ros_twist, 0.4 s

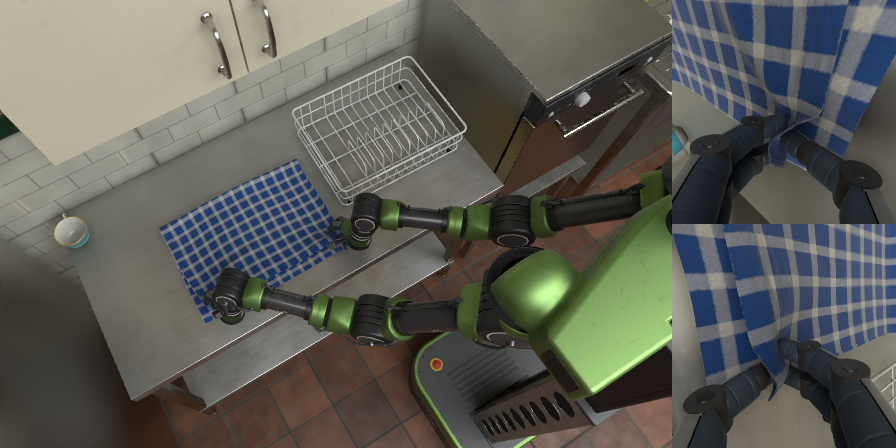R 560 313 926, 60 21 -77, 80 -5 60, 0, tips 0 -5 145, 12 2 147, -12 2 147. L 556 700 925, 58 27 -76, -80 3 -60, 0, tips 0 5 145, 12 -6 148, -12 -5 147. Camera 12 596 2360, 36 -19 -91, -51 -86 -3

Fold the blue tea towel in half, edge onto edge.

right_twist: {linear: {x: 0.000, y: 0.000, z: 0.000}, angular: {x: 0.00, y: 0.00, z: 0.00}}
right_gripper: {position: 0.000}
right_thumb: {thumb_x: 0.000, thumb_y: 0.000, thumb_z: 0.000}
right_index: {index_x: 0.000, index_y: 0.000, index_z: 0.000}
right_middle: {middle_x: 0.000, middle_y: 0.000, middle_z: 0.000}
left_twist: {linear: {x: 0.005, y: 0.004, z: -0.001}, angular: {x: 0.00, y: 0.00, z: 0.00}}
left_gripper: {position: 0.000}
left_thumb: {thumb_x: 0.000, thumb_y: 0.000, thumb_z: 0.000}
left_index: {index_x: 0.000, index_y: 0.000, index_z: 0.000}
left_middle: {middle_x: 0.000, middle_y: 0.000, middle_z: 0.000}
